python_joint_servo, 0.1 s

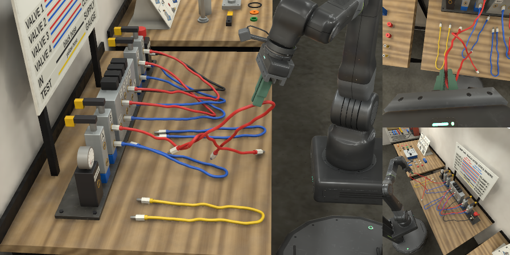R joints -68 10 74 -17 84 56, 338 351 313, 34 8 -94, 22 -98 0, 7. Torso joints 324. Base. Camera 302 1563 1025, 13 -83 -54, -99 -13 -5
arm.servo_j([-1.186, 0.167, 1.300, -0.293, 1.467, 0.969])
arm.gripper.move(0.007)
torso.move(0.324)
base.move(0.000, 0.000, 0.000)

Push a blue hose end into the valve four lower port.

arm.servo_j([-1.158, 0.245, 1.157, -0.194, 1.580, 0.880])
arm.gripper.move(0.000)
